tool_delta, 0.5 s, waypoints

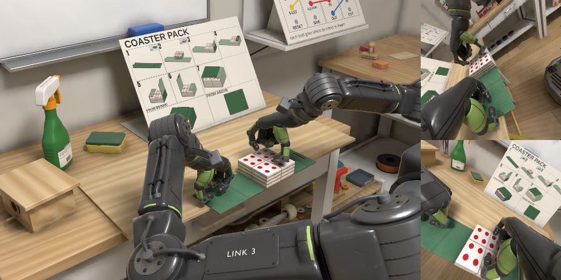R 129 562 969, -15 98 -10, -66 -2 75, 32, tips 15 14 107, 16 78 108, 6 44 74, -10 40 66, -21 39 60. L 6 600 857, 1 100 0, -69 1 -72, 7, tips 18 -31 105, 18 -63 106, 6 -43 72, -10 -40 64, -21 -39 58. Base. Camera 615, 0 47 88, 100 0 0

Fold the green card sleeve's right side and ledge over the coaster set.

R415472475464498502499t500500500i500500500m500500499r500500499l500500501 L498439453537500500505t499504501i499496502m500500502r500500502l500500502 B500500500
